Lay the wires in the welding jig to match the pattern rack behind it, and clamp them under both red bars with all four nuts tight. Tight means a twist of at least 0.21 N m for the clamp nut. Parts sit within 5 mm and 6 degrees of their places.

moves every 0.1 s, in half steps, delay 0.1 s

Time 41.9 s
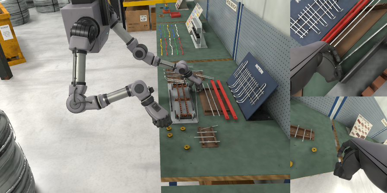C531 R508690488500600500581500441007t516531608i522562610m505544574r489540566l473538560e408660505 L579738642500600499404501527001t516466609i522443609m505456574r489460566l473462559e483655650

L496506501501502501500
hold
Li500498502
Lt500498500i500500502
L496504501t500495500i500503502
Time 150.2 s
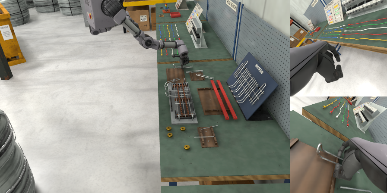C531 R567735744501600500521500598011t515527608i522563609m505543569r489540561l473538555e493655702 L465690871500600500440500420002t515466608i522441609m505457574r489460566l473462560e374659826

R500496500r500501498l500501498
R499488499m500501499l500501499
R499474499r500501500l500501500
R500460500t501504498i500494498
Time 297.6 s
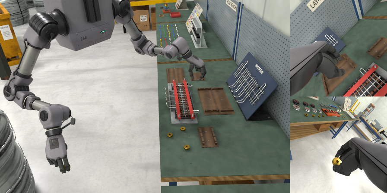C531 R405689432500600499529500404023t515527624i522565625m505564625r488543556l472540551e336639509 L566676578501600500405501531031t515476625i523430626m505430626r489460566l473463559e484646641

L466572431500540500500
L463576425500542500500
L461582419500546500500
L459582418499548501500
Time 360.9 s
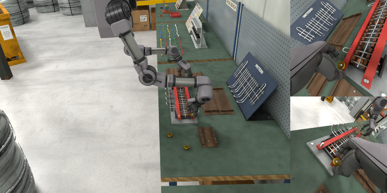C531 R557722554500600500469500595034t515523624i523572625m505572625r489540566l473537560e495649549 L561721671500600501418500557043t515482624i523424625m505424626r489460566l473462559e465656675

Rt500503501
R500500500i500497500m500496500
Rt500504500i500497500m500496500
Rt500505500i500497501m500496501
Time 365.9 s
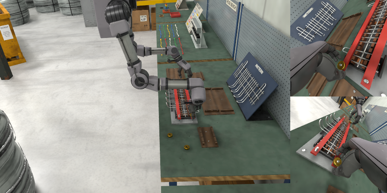C531 R557723554500600500505500600043t515518624i523575626m505575625r489540566l473538559e484653546 L561721671500600501418500557043t515482624i523424625m505424626r489460566l473462559e465656675

Rr500500501
hold
Lm500501499
R500486500 Lt500498500m500502499
R499466499 L500498500t500494500i500503500m500504499r500500499l500500499
R498458489500512500500 L500496500t500499500i500501500m500500501r500500501l500500501
R494464479500526500500 L500496500r500500501
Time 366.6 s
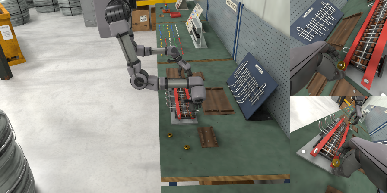C531 R557718554500600500506500600043t515518624i523575626m505575625r489540566l473538559e482653544 L562721671500600501418500557037t515479624i523426625m505427625r489460566l473462559e465656675

R489470464500540500500 Lr500500501l500500501
R487474457500548500500 L499498499
R486474453500554500500 L500496500
R485476451500556500500 L500496500
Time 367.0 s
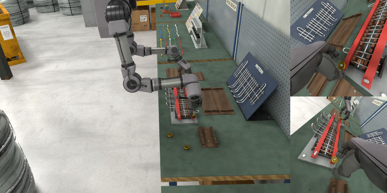C531 R555711546499600500536501593043t515518624i523575626m505575625r489540566l473538559e469652534 L562720671500600500418500557040t515481624i523426625m505426626r489460567l473462560e465656675

R485478454501556499500 L500496500
R485476454501556499500
R485476454500556500500 L500496500
R486476453500556500500 L500496500
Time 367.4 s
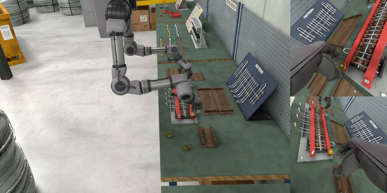C531 R552706536499600500571500571043t515518624i523575626m505575625r489540566l473538559e455649525 L561720671500600500418500557040t515481624i523426625m505426626r489460567l473462560e465656675

R486476453500556500500 L500496500
R485476451499556499500 L500498500
R486476453499556499500 L500496500
R485476454500556500500 L500494500
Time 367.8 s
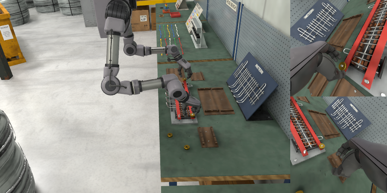C531 R549701526500600500593500537043t515518624i523575626m505575625r489540566l473538559e446644519 L561719671500600500418500557040t515481624i523426625m505426626r489460567l473462560e465656675

R485476454500556500500 L500494500
R486478453500556500500 L500496500
R486476453497558500500 L501494501
R485476451497556500500 L500494500
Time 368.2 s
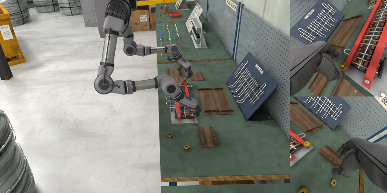C531 R546696516500600501600500496043t515518624i523575626m505575625r489540566l473538559e440641516 L561718671500600500418500557040t515481624i523426625m505426626r489460567l473462560e464656676

R485478454499554501500 L500492500
R487480457499550501500 L499494499
R490484466499542501500 L501494499
R491488473500532500500 L500494500
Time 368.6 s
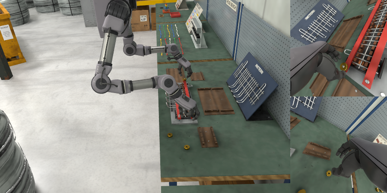C531 R543691507500600500591500459043t515518624i523575626m505575625r489540566l473538559e438640514 L561716671500600501418500557040t515481624i523426625m505426626r489460567l473462560e464656675

R494492481500520500500
R497498494499508501500
L501500501
R500500500
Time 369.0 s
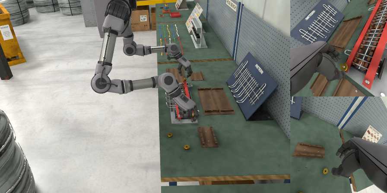C531 R542689504500600500585500448043t515518624i523575626m505575625r489540566l473538559e439640514 L561716671500600501418500557040t515481624i523426625m505426626r489460567l473462560e464656675

hold
hold
hold
hold
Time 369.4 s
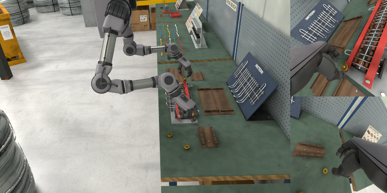C531 R542689504500600500585500448043t515518624i523575626m505575625r489540566l473538559e439639514 L562716671500600501418500557040t515481624i523426625m505426626r489460567l473462560e464656676

R501502501
hold
R501500501
hold
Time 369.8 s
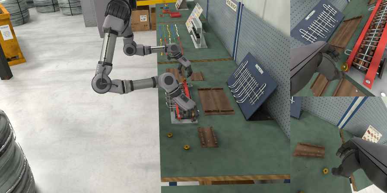C531 R542689504500600500585500448043t515518624i523575626m505575625r489540566l473538559e439640514 L562716671500600501418500557040t515481624i523426625m505426626r489460567l473462560e464656676

hold
B500499499
B499495492
B499488481
B498479469
B497471457
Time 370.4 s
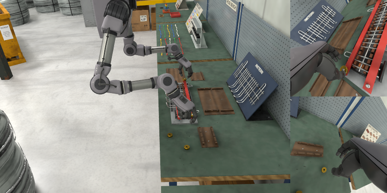C531 R538690498500600500583500445043t515518624i523575625m505575625r489540566l473538559e433640511 L563716664500600501420500560040t515481624i523426625m505426626r489460567l473462560e467656670

B495465446
B494460438
B493455431
B492451425
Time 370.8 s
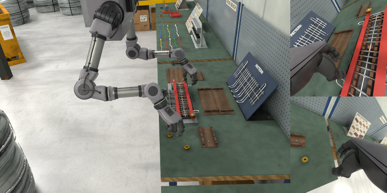C531 R514689470500600500573500432043t515518624i523575626m505575625r489540566l473538559e412640499 L567716630500600501431500572040t515481624i523426625m505426626r489460567l473462560e473656651

B492449422
B492448421
B492449421
B492451424
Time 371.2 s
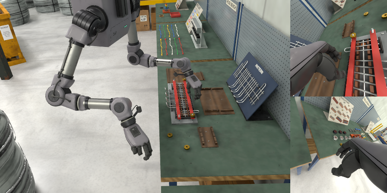C531 R474689438500600500556500417043t515518624i523575626m505575625r489540566l473538559e381640490 L562716581500600501449500586040t515481624i523426625m505426626r489460567l473462560e476656623

B492454429
B493458436
B495463444
B496469452
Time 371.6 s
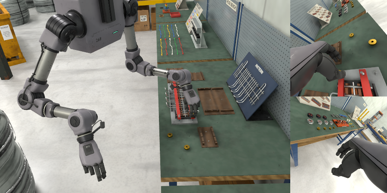C531 R433689419500600500538500407043t515518624i523575626m505575625r489540566l473538559e354639489 L548716541500600501468500595040t515481624i523426625m505426626r489460567l473462560e473656601

B497476463
B498484476
B499492487
hold
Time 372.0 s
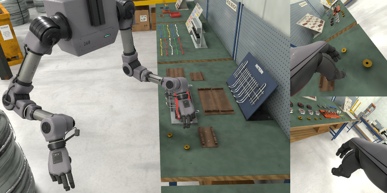C531 R412689412500600500528500404043t515518624i523575626m505575625r489540566l473538559e343640490 L539716523501600500478500597040t515481624i523426625m505426626r489460567l473462560e470656592

hold
hold
hold
hold
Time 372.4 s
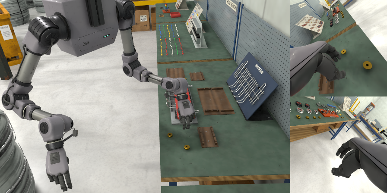C531 R412689413500600500528500404043t515518624i523575626m505575625r489540566l473538559e343640490 L539716523501600500478500598040t515481624i523426625m505426626r489460567l473462560e471656592

hold
L507500478500512500500
L513500452500524500500
L523498424500538500500
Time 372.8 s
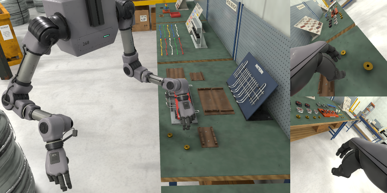C531 R412689413500600500528500404043t515518624i523575625m505575625r489540566l473538559e343640490 L541716518501600500486500599040t515481624i523426625m505426626r489460567l473462560e474656587

L527500409500550500500
L531500401500554500500
L529504405499550501500
L516518438499532501500
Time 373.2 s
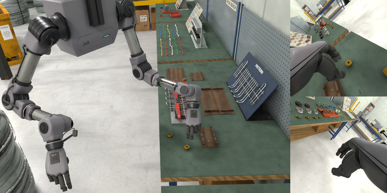C531 R412689412500600500528500404043t515518624i523575626m505575625r489540566l473538559e343640490 L547716498500600500523500597040t515481624i523426625m505426626r489460567l473462560e492650566

L505530476500514500500
L497526497
L500510500
hold
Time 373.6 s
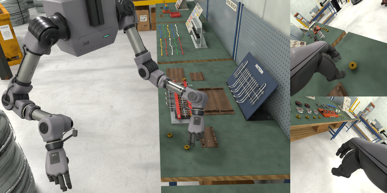C531 R412689413500600500528500404043t515518624i523575626m505575625r489540566l473538559e343640490 L548721495500600500529500596040t515481624i523426625m505426626r489460567l473462560e496647561

hold
L486514505
L473530509
L464542511
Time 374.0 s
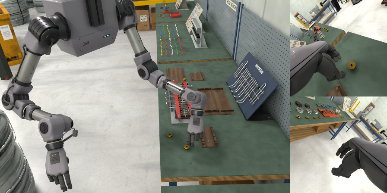C531 R412689413500600500528500404043t515518624i523575626m505575625r489540566l473538559e343640490 L545724496500600500529500596040t515481624i523426625m505426626r489460567l473462560e493648562

L470544512
L483536505
L493526501
L500518500
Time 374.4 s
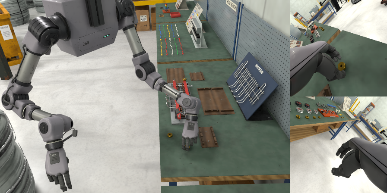C531 R412689413500600500528500404043t515518624i523575626m505575625r489540566l473538559e343640490 L540732497500600500529500596040t515481624i523426625m505426626r489460567l473462560e492649562

L501514501
L500508500
hold
hold
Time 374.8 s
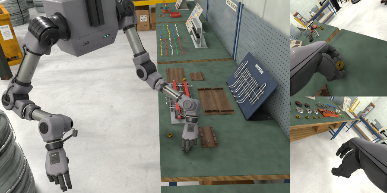C531 R412689413500600500528500404043t515518624i523575626m505575625r489540566l473538559e343640490 L541733497500600500529500596040t515481624i523426625m505426626r489460567l473462560e493648562

Lt500499500i500501500m500503499
Lt500496500i500504500m500506499
hold
Lt500496500i500504500m500505500
Lt500497500i500504500m500504500
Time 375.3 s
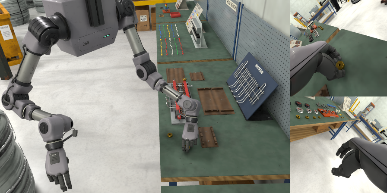C531 R412689413500600500528500404043t515518624i523575626m505575625r489540566l473538559e343640490 L541733497500600500529500596031t515477624i523429625m505431625r489460567l473462560e493648562

Lt500497500i500504500m500504500
Li500504500m500504500
Lt500497500i500504500m500504500
Lt500502500i500504500m500499500
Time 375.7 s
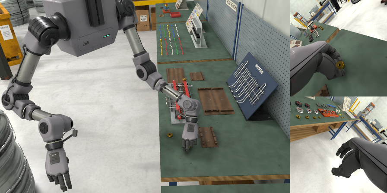C531 R412689413500600500528500404043t515518624i523575626m505575625r489540566l473538559e343640490 L541733497500600500529500596026t515475624i522434625m505435625r489460567l473462560e493648562

Li500504500
Lt500498500i500500499m500502500
Lt500492499i500502499m500505499r500500498l500500498
Lt500490498i500502499r500500497
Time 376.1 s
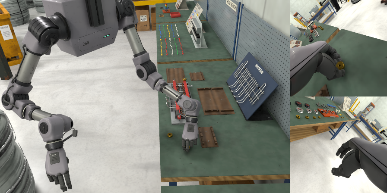C531 R412689413500600500528500404043t515518624i523575626m505575625r489540566l473538559e343640490 L541733497500600500529500596025t515476624i522436625m505436626r489460566l473462560e493648562

Lt500493499l500500497
Lt501492498i500504499m500505498r500500497
Lt501491498i500505499r500500497l500500498
Ll500500498
L500496500m500506498r500500497l500500498
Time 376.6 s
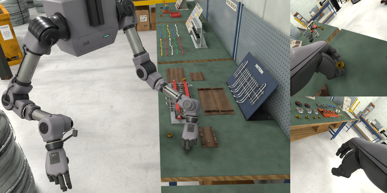C531 R412689413500600500528500404043t515518624i523575626m505575625r489540566l473538559e343640490 L541734497500600500529500596023t515474624i522436625m505436625r489460562l473462556e493648562

L500480500l500500498
L500460500r500499497l500499498
L500438503
L503424509501494501500t501490498r500499498l500499498
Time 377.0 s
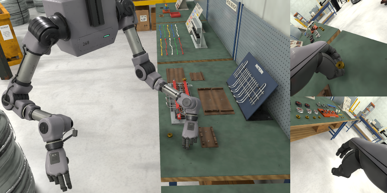C531 R412689413500600500528500404043t515518624i523575626m505575625r489540566l473538559e343640490 L541728497501600500529500596023t515474624i522436625m505436625r488459559l473462554e489650564

L510428529501482501500t501488498i500505499m500506498r500499498l500499498
L517440550500468500500t501487497i500506498m500507497
L521454573500456500500t501486497r500499499l500499499
L525466583500450500500r500499499l500499499
